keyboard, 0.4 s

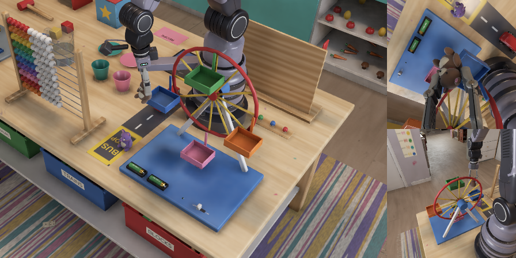R -79 739 951, 10 99 7, -24 -4 97, 26. Camera 1008, 4 68 73, 100 -6 0

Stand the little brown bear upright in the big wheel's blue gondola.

> d35 f2 w31 x12
